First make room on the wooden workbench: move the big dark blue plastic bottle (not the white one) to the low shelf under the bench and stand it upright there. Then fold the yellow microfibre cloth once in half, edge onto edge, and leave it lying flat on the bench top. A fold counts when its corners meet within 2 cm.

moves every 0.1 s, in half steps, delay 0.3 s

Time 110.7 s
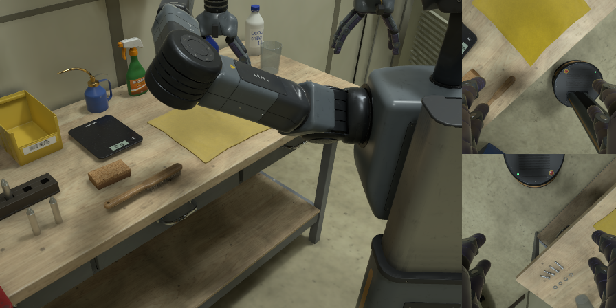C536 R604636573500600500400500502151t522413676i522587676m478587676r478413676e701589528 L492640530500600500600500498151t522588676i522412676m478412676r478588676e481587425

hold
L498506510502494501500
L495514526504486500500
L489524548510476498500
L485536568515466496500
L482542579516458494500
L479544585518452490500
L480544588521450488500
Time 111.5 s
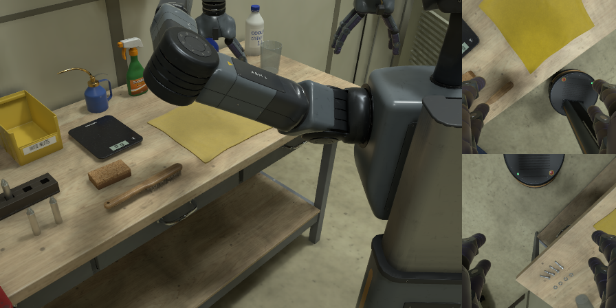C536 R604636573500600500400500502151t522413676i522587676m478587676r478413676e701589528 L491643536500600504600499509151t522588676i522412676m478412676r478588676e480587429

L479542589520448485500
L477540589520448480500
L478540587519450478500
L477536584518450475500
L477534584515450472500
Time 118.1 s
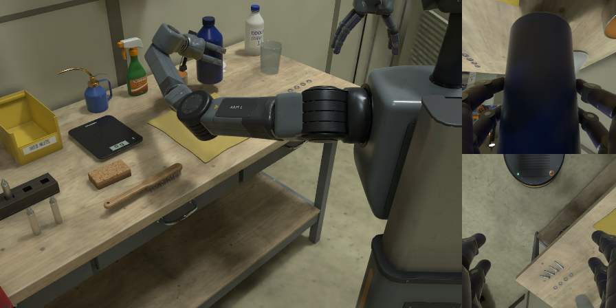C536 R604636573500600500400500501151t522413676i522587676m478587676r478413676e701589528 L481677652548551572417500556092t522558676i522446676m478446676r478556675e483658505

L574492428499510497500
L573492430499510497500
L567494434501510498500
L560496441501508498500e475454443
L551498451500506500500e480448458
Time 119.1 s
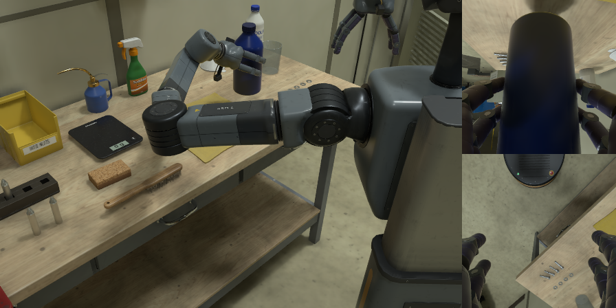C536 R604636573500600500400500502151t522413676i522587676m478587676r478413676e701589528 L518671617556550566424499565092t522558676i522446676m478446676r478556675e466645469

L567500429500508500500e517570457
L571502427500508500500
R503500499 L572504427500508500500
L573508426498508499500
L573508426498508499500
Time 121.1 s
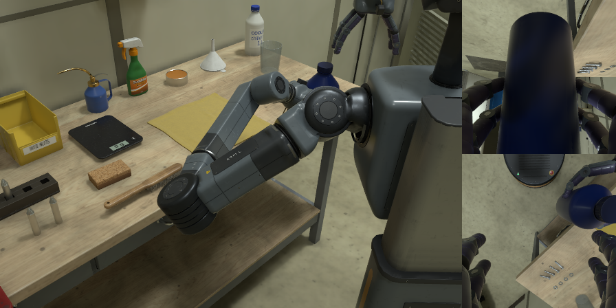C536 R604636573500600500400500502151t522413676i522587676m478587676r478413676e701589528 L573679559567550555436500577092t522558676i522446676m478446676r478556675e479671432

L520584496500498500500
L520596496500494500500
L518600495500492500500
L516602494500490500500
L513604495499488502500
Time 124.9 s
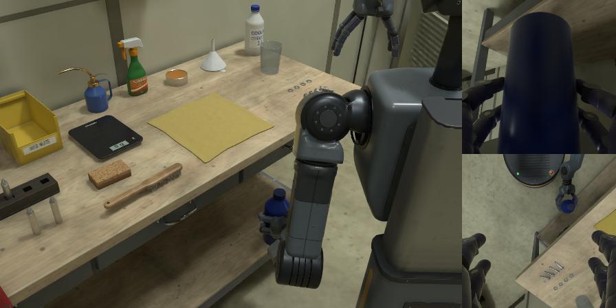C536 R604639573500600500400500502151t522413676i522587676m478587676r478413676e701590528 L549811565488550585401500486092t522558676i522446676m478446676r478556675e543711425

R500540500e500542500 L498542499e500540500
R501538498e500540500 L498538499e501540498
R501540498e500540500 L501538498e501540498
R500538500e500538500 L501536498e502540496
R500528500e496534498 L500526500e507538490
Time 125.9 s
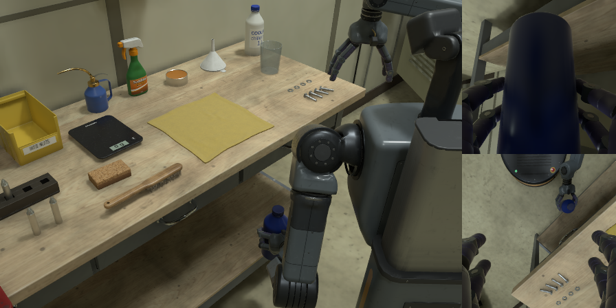C536 R604659573500600500400500502151t522413676i522587676m478587676r478413676e701611528 L549830565488550586401500486092t522558676i522446676m478446676r478556675e543732425

L485500513
L468500527
L450502543
L435508552
L426512561
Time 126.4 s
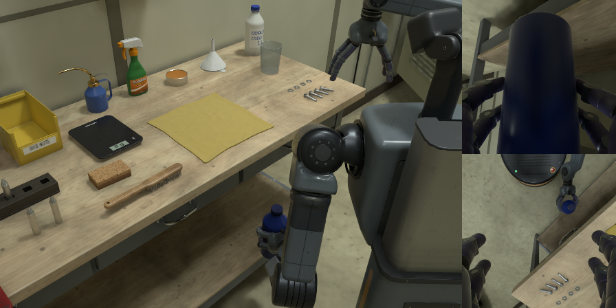C536 R604659573500600500400500502151t522413676i522587676m478587676r478413676e701611528 L547830567488550586401500486092t522558676i522446676m478446676r478556675e542733426

L426522561498502499500
L429534560
L433544555
L448556542
L466564526
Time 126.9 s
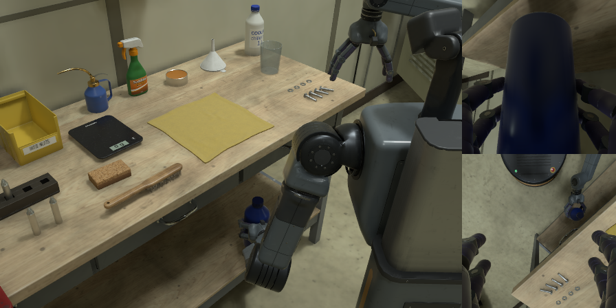C536 R604659573500600500400500502151t522413676i522587676m478587676r478413676e701611528 L528835582489550586401500487092t522558676i522446676m478446676r478556675e527734442

L483556512
L493540506
L500528500
L501520498
hold
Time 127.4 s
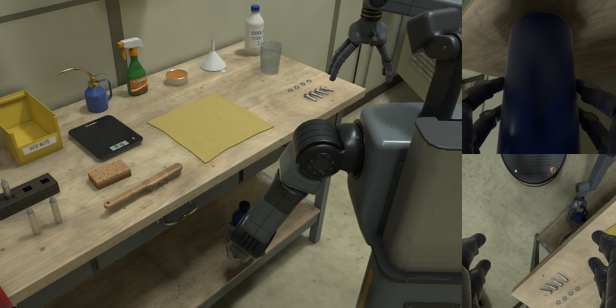C536 R604659573500600500400500502151t522413676i522587676m478587676r478413676e701611528 L518850591489549586401500487092t522558676i522446676m478446676r478556675e519732469

L502508496
hold
hold
L502508495t500478499i500532496m500532496r500466496
Lt500492500i500511500m500511500r500488500
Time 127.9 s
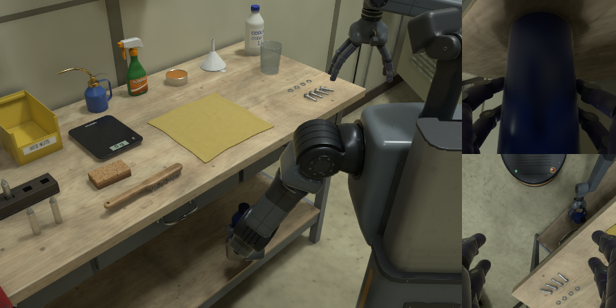C536 R604659573500600500400500502151t522413676i522587676m478587676r478413676e701611528 L518852591489550586401500487092t522558676i522446676m478446676r478556675e521732475

Lt500501500i500499500m500499500r500501500
Lt500502500i500498500m500498500r500502500
Lt500503500i500497500m500497500r500503500
Lt500504500i500497500m500497500r500503500
Lt500511500i500487500m500487500r500511500
Lt500511500i500485500m500486500r500513500
R500500500 Lt500507500i500489500r500510500
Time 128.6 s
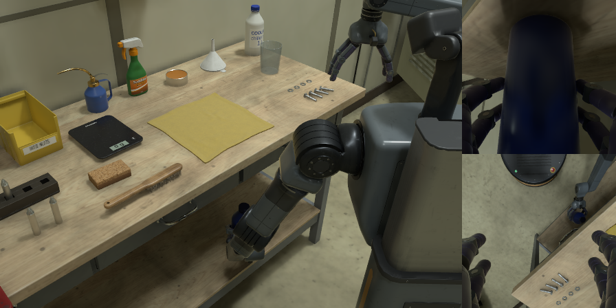C536 R604659573500600500400500502151t522413676i522587676m478587676r478413676e701611528 L518854591489550586401500487098t522561676i522443676m478442676r478559676e521732475

Lr500504500
hold
hold
hold
hold
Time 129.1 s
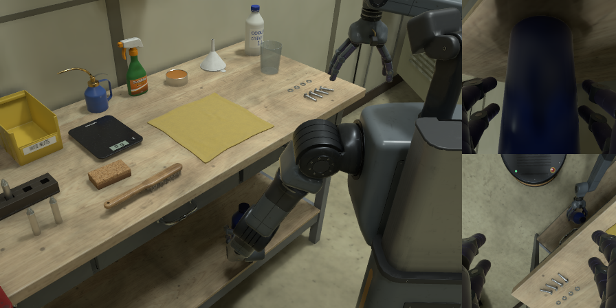C536 R604659573500600500400500502151t522413676i522587676m478587676r478413676e701611528 L518854591489550586401500487124t522572676i522429676m478428676r478572676e521732475

L501498498
L502492486
L504482467
L510468445
L514452430502502501500
L523442420502506501500
L533438423503508499500
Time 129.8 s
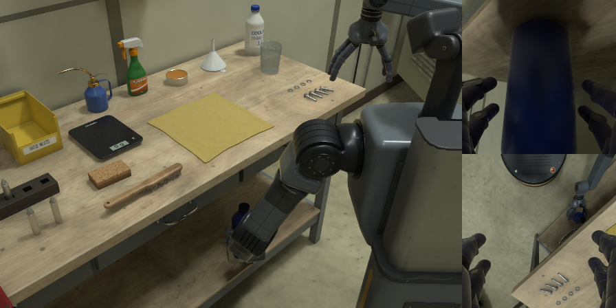C536 R604659573500600500400500501151t522413676i522587676m478587676r478413676e701611528 L519852587489551585401500487124t522572676i522429676m478428676r478572676e519732468

L544434432504510500500
L554430443504514500500
L564428456504518500500
L570430466504522500500e478468451
L573434478504522500500
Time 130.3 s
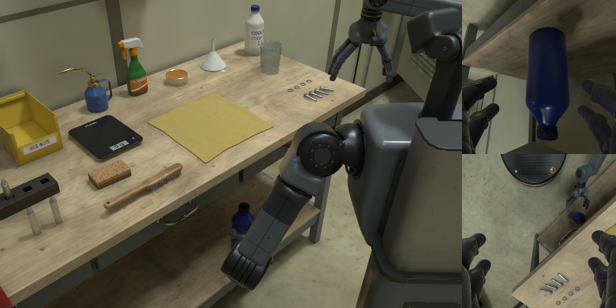C536 R604659573500600500400500502151t522413676i522587676m478587676r478413676e701611528 L526836567493551586400500492124t522572676i522429676m478428676r478572676e513727437

L574440487504522500500
L560452494503518499500
L541466497503514499500
L522484499
hold
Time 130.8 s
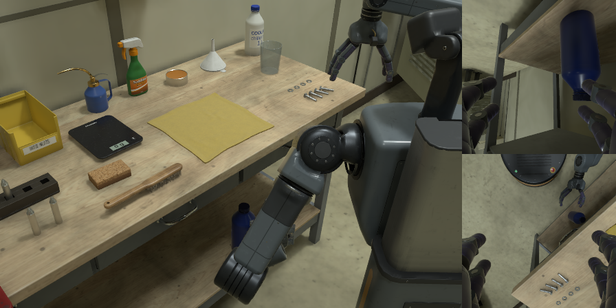C536 R604659573500600500400500502151t522413676i522587676m478587676r478413676e701611528 L546817559510549587401500511124t522572676i522428676m478428676r478572676e509720423

L502498501
L500498500
R500500500t500504500i500496500m500496500r500504500 L501498498500502500500t500493500i500504500m500504500r500496500
R493504501500494500500t500512500i500488500m500488500r500512500 L509486500500506500500t500485500i500512500m500512500r500488500
R484508502502486501500 L520466500498512499500i500512500m500512500r500488500
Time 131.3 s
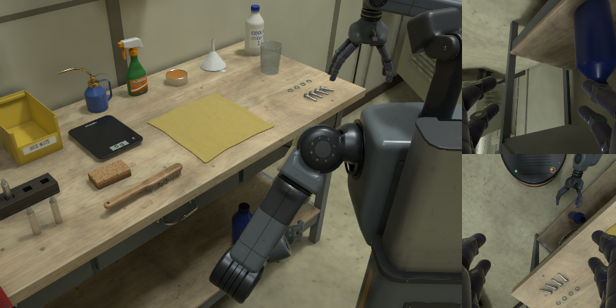C536 R604659573500600500400500501151t522413676i522587676m478587676r478413676e701611528 L552813558515548587401500517124t522572676i522428676m478428676r478572676e507718423

R475512502502478501500t500509500i500489500m500489500r500511500 L531448499497518501500t500493500i500512500m500512500r500488500
R471516500503472499500t500506500i500489500m500489500r500511500 L539430500497522501500i500512500m500512500r500488500
R469518501504468500500t500505500i500489500m500489500r500511500 L545422498497524501500t500498500i500512500m500512500r500488500
R468516503504468502500t500505500i500489500m500489500r500511500e481504509 L546416501500524500500t500495500i500512500m500512500r500488500
R468518503504468502500t500507500i500489500m500489500r500511500 L545414498498524499500t500492500i500512500m500512500r500488500
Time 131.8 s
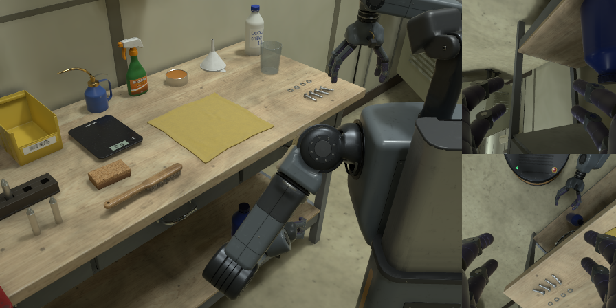C536 R600660574500600501400500491130t522425676i522574676m478574676r478426676e699612530 L556806558522549584403500526098t522558676i522441676m478440676r478560676e502715423

R468518503504468502500t500508500i500489500m500489500r500511500 L542410499498522499500t500491500i500512500m500512500r500488500e464470506
R466518502504468502500t500509500i500489500m500489500r500511500 L538408498500520500500t500489500i500512500m500512500r500488500e463468509
R466516502505468502500t500509500i500489500m500489500r500511500 L537408497500520500500t500488500i500512500m500512500r500488500e465470510
R469518501505468504500t500509500i500489500m500489500r500511500 L533408495501520498500t500488500i500505500m500505500r500495500e466470511
R469518501503470503500t500509500i500488500m500488500r500512500 L528406495503518499500t500488500i500504500m500505500r500495500e467468514
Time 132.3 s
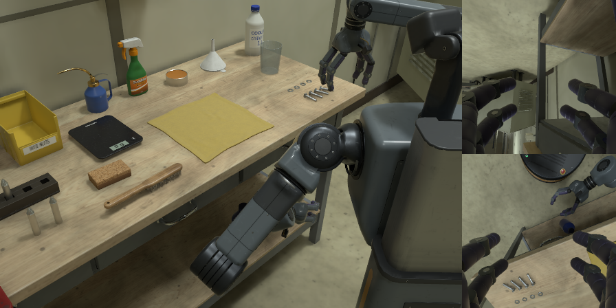C536 R591665574499600504408500461103t522435676i522557676m478557676r478443676e693615533 L569782557540551576411500546072t522550676i522459676m478458676r478541676e495707421

R468518503504470502500t500509500i500488500m500488500r500512500 L524404495503514499500t500497499i500506499m500506499r500494499e466464513
R468518503503468503500t500511500i500488500m500488500r500512500 L520404496501514498500t500490497i500519495m500519495r500481495e467466514
R468518503503468503500t500512500i500494500m500494500r500506500 L513404495501514498500t500498500i500502500m500502500r500498500e467462516
R468516503503468503500t500512500i500494500m500494500r500506500 L509402495501514498500t500490498i500509497m500509497r500491497e465458515
R468516503503470503500t500513500i500495500m500495500r500505500 L502402495500514500500t500501502i500490503m500491503r500509503e466456517
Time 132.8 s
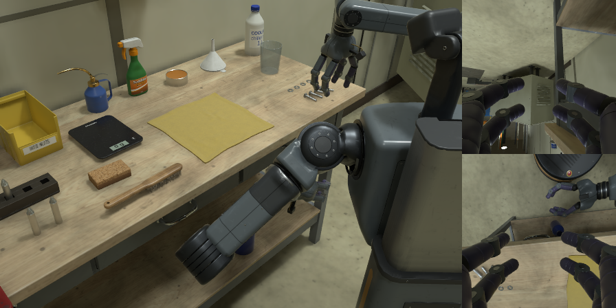C536 R582670575495600506424500435071t522450676i522540676m478540676r478460676e687618536 L577756556552550569420499560043t522533676i522470676m478470676r478530676e487699423

R468518503503470503500t500503499i500492498m500492498r500508498 L497402497499516502500m500493502e471462515
R468518503503468503500t500511497i500481495m500481495r500519495 L489402500497518501500e478470514
R468518503503468503500t500503500i500501500m500501500r500499500 L481406503497520503500
R468518503502468505500i500505502m500505502r500495502 L468410503495520506500i500499500
R468516503502468505500i500509502m500509502r500491502 L454414505494518508500m500499500
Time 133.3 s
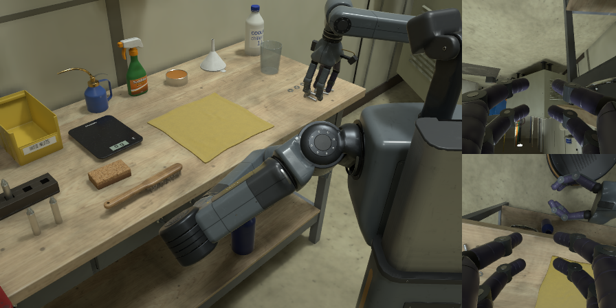C536 R574675576491599506445500416044t522467676i522531676m478531676r478469676e681623539 L579731554560550562428500570031t522527675i522476675m478476675r478524675e479688426

R468518503501468503500 L440424506493514510500
R468516503501470503500 L429436507492510512500
R468518503500470504500e478514505 L417450509492506512500
R470518504502468505500e478514505 L408462509492502512500
R468518503502468505500e476516505 L405472505490498513500
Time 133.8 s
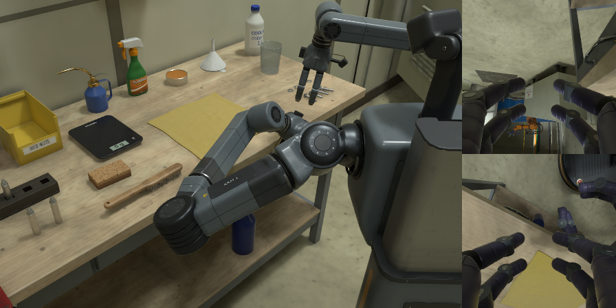C536 R563680577486599503477500403039t522470676i522529676m478529676r478471676e675628541 L569705553566558547443500582040t522529676i522470676m478471676r478529676e475685431

R468518503500470504500 L402480504490494513500
R468516503500470504500 L401486501492492514500
R468516503500468504500 L401490497489492515500
R468518503500468504500 L400494492488490517500e496484498
R467518505500468504500 L401498490487490518500
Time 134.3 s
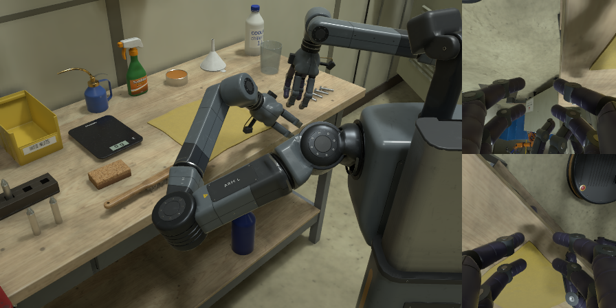C536 R555685578482598499505500400040t522470676i522529676m478529676r478471676e668633543 L547695554560569541444500583040t522529676i522470676m478471676r478529676e474684432

R468518503498468504500 L403502482485490519500
R468516503498470504500 L402502478483490519500e499506506
R465518504500470504500 L405504472482490520500e501508507
R467518505500468504500 L410506466480490524500
R470516504498470504500 L417508460479492523500
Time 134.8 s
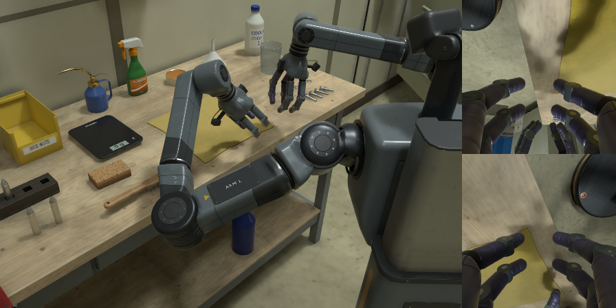C536 R546690579480598492535500407040t522470676i522529676m478529676r478471676e658639543 L520693551546580537438500578040t522529676i522470676m478471676r478529676e474682430

R471516502499472502500 L426510460479494521500
R475512502499478502500 L442508467483496519500
R484508502499486502500 L459506475487496514500
R493504501501492503500 L480504486491498509500
L494502495
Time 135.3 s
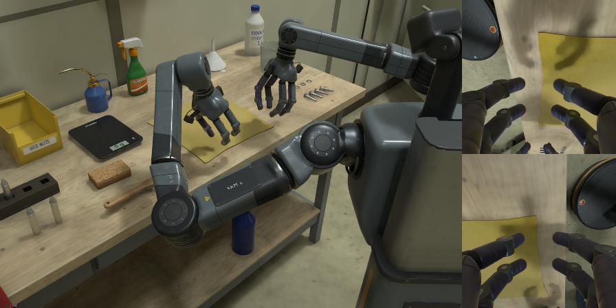C536 R536695579481597484564500423040t522470676i522529676m478529676r478471676e644643541 L494695540525594523432500573040t522529676i522470676m478471676r478529676e474681430

hold
L500500500
hold
hold
hold
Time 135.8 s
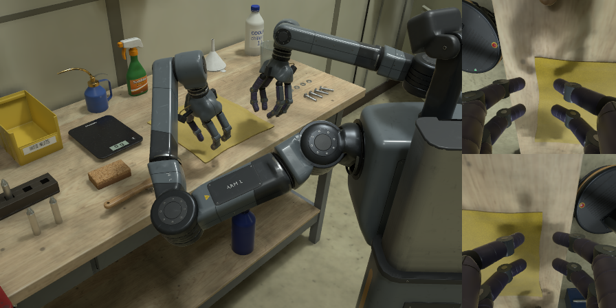C536 R533696580481597482569500428040t522470676i522529676m478529676r478471676e641644540 L488696537519597518431500572040t522529676i522470676m478471676r478529676e473680430

L503500499
hold
hold
hold
R501516498e499498502 L500516500
R499534497 L500534500
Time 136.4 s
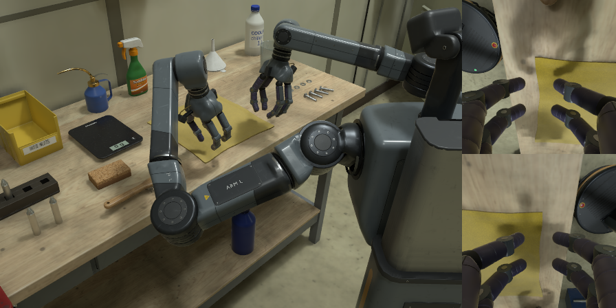C536 R533696580481597482569500428040t522470676i522529676m478529676r478471676e641644540 L488696537518597518431500572040t522529676i522470676m478471676r478529676e473680430

R499546497 L501546498
R497550497 L501550498e511506476
R499542497 L500544500
R501532498 L500532500
R500524500 L499524497
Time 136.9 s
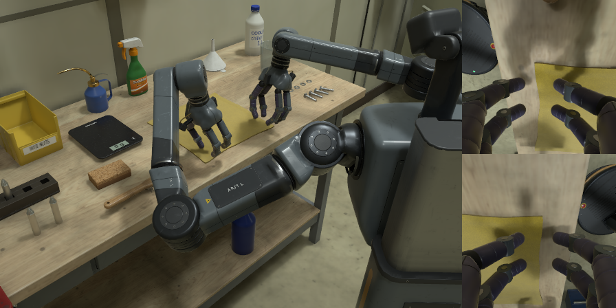C536 R533704579481597482569500428040t522470676i522529676m478529676r478471676e641646540 L488704536519597518431500572040t522529676i522470676m478471676r478529676e475681428

R500518500 L501520498
R503516499
hold
L499512502t501499500
Ri500502501
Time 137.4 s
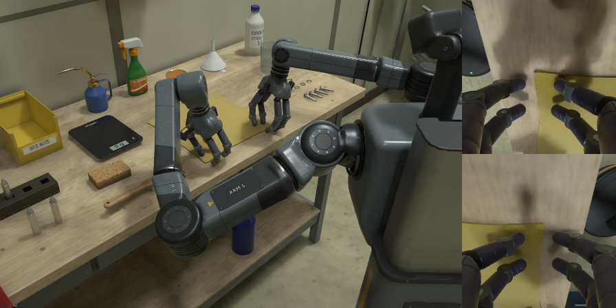C536 R533710579480597483569501428039t522471676i522529675m478529676r478471676e642650540 L488711536518597518431499572040t522530676i522471676m478471676r478529676e476682425

Rt500504500i500498501m500496500r500504500 Lt501495500i500503501m500505500r500495500
Ri500497501 Lt500495500i500504501r500494500
Rt500501500m500496500r500504500 Lt500495500m500505500r500494500
R499514502t501499500i500496500m500496500r500504500 Lt500495500i500505500m500505500r500494500
Ri500496500m500496500r500504500 Lt500495500i500505500m500505500r500494500
Rm500496500r500504500 Lt500495500i500505500m500505500r500494500
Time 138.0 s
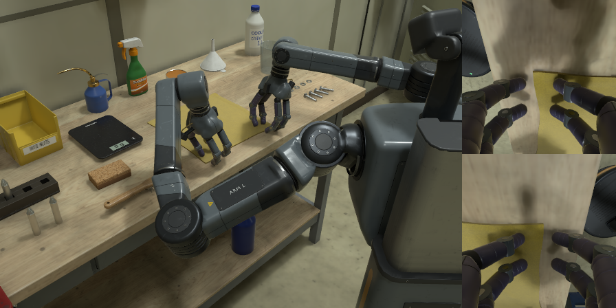C536 R533710579481597483569502428037t522472676i522528675m478527676r478473676e642650540 L488711536518597518431499572037t522528676i522472676m478474676r478525676e476682425

Ri500496500m500496500r500504500 L497512503501500498500t500499500i500505500m500506500r500494500
Rm500496500r500504500 Li500505500m500505500r500494500
Ri500496500m500496500r500504500 Li500505500m500506500r500494500
Ri500501500m500496500r500504500 Li500505500m500506500r500494500
Rm500496500r500504500 Li500505500m500506500r500494500
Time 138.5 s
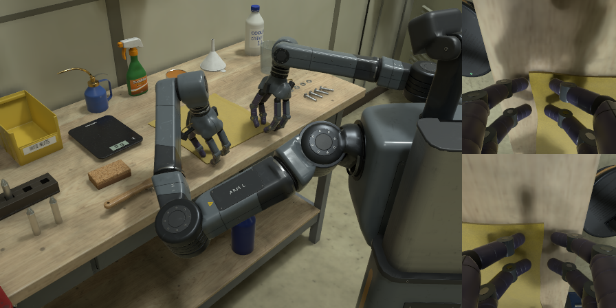C536 R533710578481597483569501428035t522472675i522526675m478521676r478479676e642650540 L488711536518597518431499572028t522523676i522475676m478481676r478517676e476682425

Rm500496500r500504500 Li500505500m500506499r500494499
Ri500502501m500496500r500504500 Li500505500m500506499r500494499
Rt500498501m500496500r500504500 Li500505500m500505500r500494500
Rm500496500r500504500 Lm500505500
Rm500495500r500505500 L499512502i500504500m500506499r500495499
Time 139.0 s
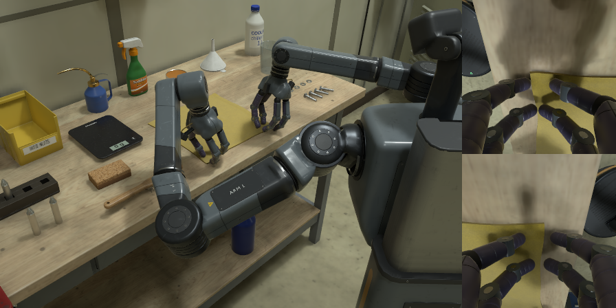C536 R533711579481597483569501428034t522472675i522526675m478515676r478485676e642650540 L488711536518597518431499572025t522523676i522479676m478489676r478508676e476682425

Rm500495500r500505500 Li500504500m500508498
Rm500495500r500505500 Li500504500m500508498
Rm500495500r500505500 Li500504500
Rm500494500r500506500 Li500504500
Rm500493499r500507499 Li500504500
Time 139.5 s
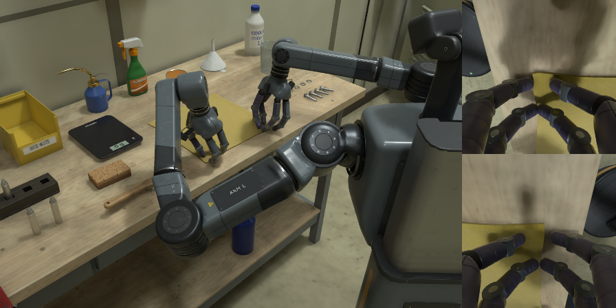C536 R533711579481597483569501428034t522472675i522526675m478510676r478490676e642650540 L488711536518597518431499572021t522523676i522483676m478491677r478507678e477682425

Rt500505499i500492498m500489494r500511494 Li500504500m500506498
Rt500515496i500478493m500476486r500524486 Li500504500
Rt500524491i500466485m500464476r500536476
Rt501523491i500470486m500461475r500539475 Li500504501
Rt501516493m500459474r500541474
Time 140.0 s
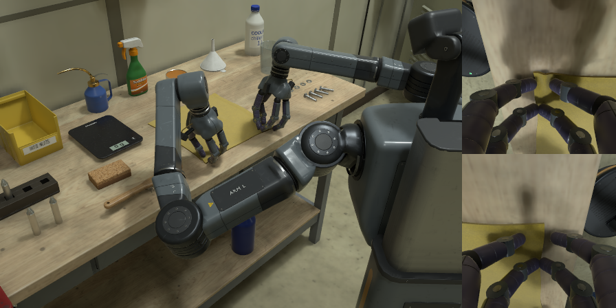C536 R533711579481597483569501428034t522472675i522525675m478507678r478493678e642650540 L488711536518597518431499572016t522523676i522488675m478492678r478508678e477682424

Li500504501
Rt500515494i500481491 Li500505500
Rm500459474r500541474 Li500505500
Rt500516493 Li500505500
Ri500480490 Lt500495499i500507497m500512495r500488495
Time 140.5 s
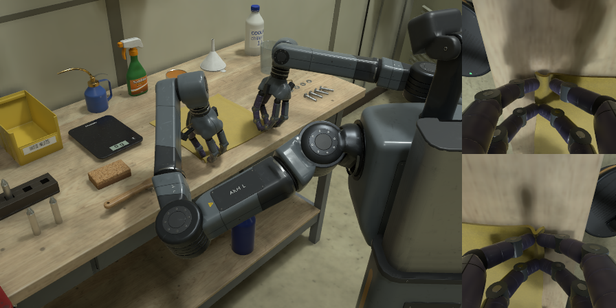C536 R533711579481597483569501428001t522486671i522506669m478506676r478494676e642650540 L488711536518597518431499572012t522523676i522492676m478492678r478508678e477682424

Ri500480489 Lt500484495i500520489m500527486r500473486
Lt500475489i500532479m500539475r500461475
Lt501475489i500532479m500542472r500458472
R501506498 L503508497i500531479r500458472
R509500489 L512502488
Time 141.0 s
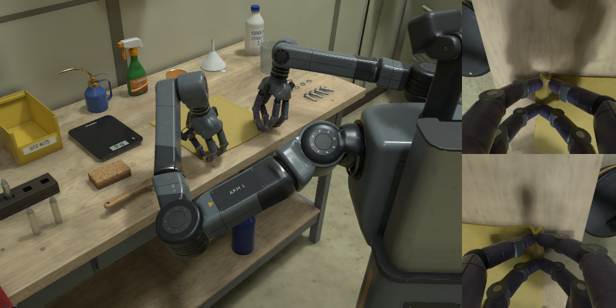C536 R533711579481597483569501428001t522486672i522506670m478506677r478494677e642650540 L488711536517597518431499572007t522523675i522496675m478493678r478507678e477682424

R521492477 L521494477
R534482465e553486513 L534484465
R540474459t500517492 L541476457t501479491i500528482m500539476r500461476
R544472456i500479489 L542472455t500485494i500520488m500531482r500469482
R542472455 L541472457t500490496i500514492m500525487r500475487
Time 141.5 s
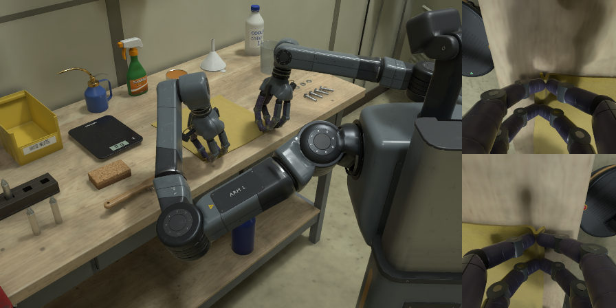C536 R534711577481597483569501428001t522486672i522506670m478506677r478494677e646650542 L489711535518597518431499572000t522518674i522500673m478494677r478506677e478684423

R540472459 L540474459t500487495i500518490m500528485r500471485
R540474459 L540474459t501484493i500522487m500532481r500468481
R541474457e546484501 L541474457t501482492i500525484m500536478r500464478
R534472463 L534474463t501479490i500529481m500539475r500461475e511504485
R503474499502500501500 L503476499t500477489i500531479m500542473r500458472
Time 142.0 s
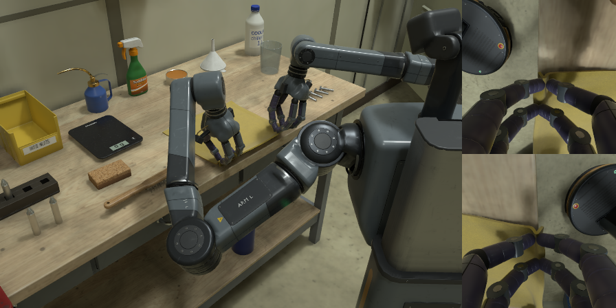C536 R545704566480597483569501428000t522486672i522506670m478506677r478494677e663647544 L500704523518597519431499572000t522519675i522499674m478494677r478506678e484688416

R467478538503500503500 L467480538
R443488562504500506500 L442488564t500479491i500528482m500539476r500461475
R435496571506500507500 L433496575t501485494i500521488m500531482r500468482
R437500572509500509500e433500494 L436498574t501490496i500515492m500524487r500475487
R437502572511500509500e428496489 L437500570t500487495i500518490m500528485r500471484
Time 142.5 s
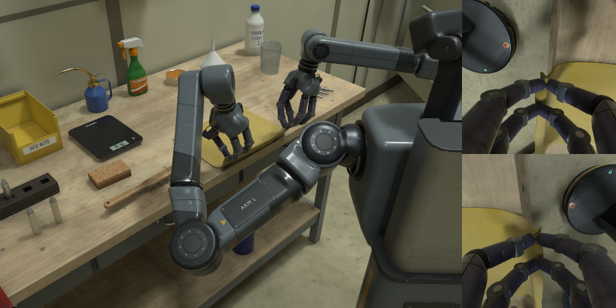C536 R550696562479596484569503428000t522486672i522506670m478506677r478494677e667643544 L505696519518597518431499572000t522518674i522500673m478494677r478506677e483687417

R437504572511500509500 L437504570502498501500t500484493i500522487m500532481r500467481
R440506569511500509500 L438506569t500481492i500525484m500536479r500464478
R451506555510500507500 L448506556t500479490i500529481m500539475r500461475
R467504538508502506500 L465504539t500477489i500532479m500542472r500458472
R485500519 L485500519
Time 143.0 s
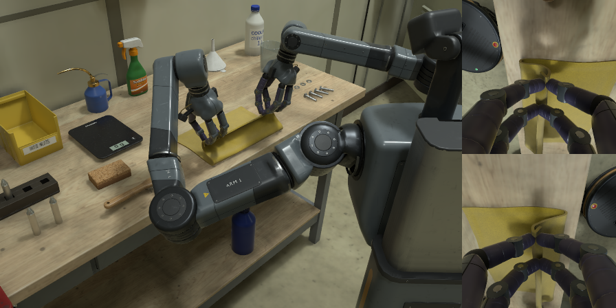C536 R531696582472596490569513429000t522486672i522506670m478506677r478494677e647644541 L487696539519597517431501572000t522519675i522499674m478494677r478507678e472677432

R498498505504500502500 L498498504
Lt500479490i500528481m500539475r500461475
Lt500485494i500521488m500531483r500468482
Lt500491497i500513494m500523489r500477489
R499500502502500501500 L499502502i500513493r500477488
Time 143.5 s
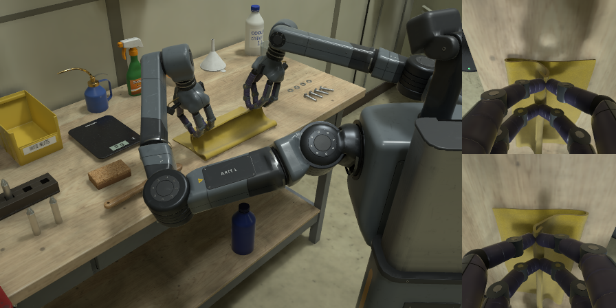C536 R523697591469595495568519429000t522486672i522506670m478506677r478494677e636645538 L479697549519597517431501572000t522518674i522500674m478494677r478506677e469673439

R491500511504500506500 L491504509
R481502522508500512500 L483508519
R471502531513500515500 L474512528e493480516
R469504534515502516500 L471516531
R472516527514502513500 L475526526
